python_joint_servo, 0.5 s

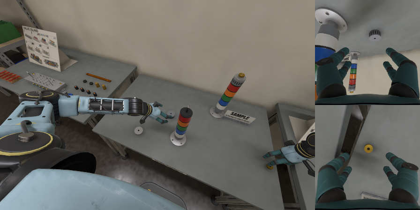R joints 80 52 -119 58 106 -56 -114, 514 -453 75, 1 0 -100, -46 89 -1, 80, tips 19 -48 131, 19 48 131, -19 48 131, -19 -48 131. L joints 48 63 -81 115 34 -33 -51, 498 163 146, 58 -39 -72, 55 83 -1, 81, tips 19 48 131, 19 -48 131, -19 -48 131, -19 48 131. Torso joints 756. Base. Camera 123 31 710, 57 26 -78, 41 -91 0
right.servo_j([1.404, 0.907, -2.080, 1.010, 1.845, -0.970, -1.998])
right.gripper.move(0.080)
right.move_thumb(0.019, -0.048, 0.131)
right.move_index(0.019, 0.048, 0.131)
right.move_middle(-0.019, 0.048, 0.131)
right.move_ring(-0.019, -0.048, 0.131)
left.servo_j([0.841, 1.105, -1.412, 2.008, 0.586, -0.579, -0.895])
left.gripper.move(0.081)
left.move_thumb(0.019, 0.048, 0.131)
left.move_index(0.019, -0.048, 0.131)
left.move_middle(-0.019, -0.048, 0.131)
left.move_ring(-0.019, 0.048, 0.131)
torso.move(0.756)
base.move(0.000, 0.000, 0.000)

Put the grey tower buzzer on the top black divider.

right.servo_j([1.404, 0.908, -2.080, 1.012, 1.845, -0.970, -1.998])
right.move_middle(-0.019, 0.048, 0.132)
right.move_ring(-0.019, -0.047, 0.131)
left.servo_j([0.836, 0.805, -1.386, 1.628, 0.530, -0.577, -0.848])
left.gripper.move(0.080)
left.move_index(0.019, -0.049, 0.131)
